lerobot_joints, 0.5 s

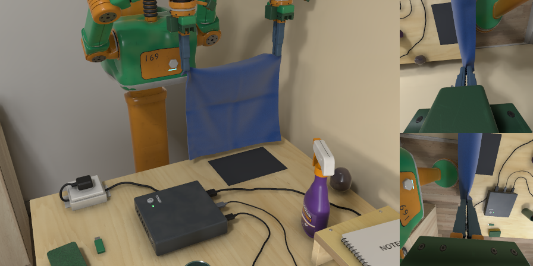R joints 132 3 -87 76 -50 103 -11, 290 15 1056, 1 0 -100, 100 0 1, 3. L joints 153 -17 116 91 32 90 30, 292 308 1055, 0 0 -100, -100 0 0, 3. Torso joints 718. Camera 1252 -361 1420, -80 35 -49, 41 91 -2
{"right_j1.pos": 132.2, "right_j2.pos": 3.4, "right_j3.pos": -87.3, "right_j4.pos": 76.3, "right_j5.pos": -49.9, "right_j6.pos": 103.1, "right_j7.pos": -11.3, "right_grip.pos": 3, "left_j1.pos": 152.7, "left_j2.pos": -16.7, "left_j3.pos": 116.3, "left_j4.pos": 91.0, "left_j5.pos": 31.6, "left_j6.pos": 90.5, "left_j7.pos": 30.2, "left_grip.pos": 4, "t1.pos": 718.3}

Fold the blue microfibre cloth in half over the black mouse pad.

{"right_j1.pos": 132.2, "right_j2.pos": 3.4, "right_j3.pos": -87.3, "right_j4.pos": 76.3, "right_j5.pos": -49.8, "right_j6.pos": 103.1, "right_j7.pos": -11.3, "right_grip.pos": 5, "left_j1.pos": 152.7, "left_j2.pos": -16.7, "left_j3.pos": 116.3, "left_j4.pos": 91.0, "left_j5.pos": 31.6, "left_j6.pos": 90.5, "left_j7.pos": 30.2, "left_grip.pos": 5, "t1.pos": 718.3}
